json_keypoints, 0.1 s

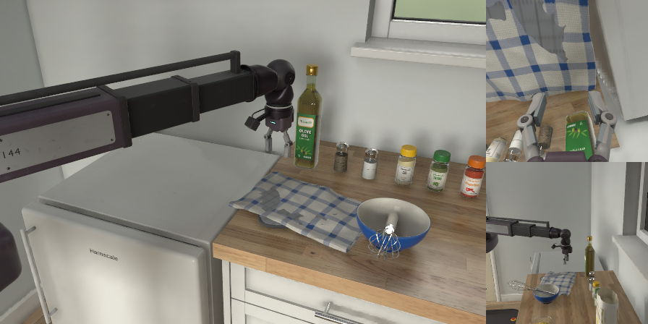R 708 -347 167, 0 -1 -100, 35 94 -1, 49. Camera -261 -678 655, 82 36 -45, 40 -92 -1
{"arm": {"points": [708.2, -345.3, 286.7, 695.9, -378.9, 167.1, 719.6, -314.6, 166.3]}}

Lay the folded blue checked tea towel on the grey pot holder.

{"arm": {"points": [709.3, -333.1, 286.6, 697.3, -365.5, 166.7, 721.0, -301.3, 166.5]}}
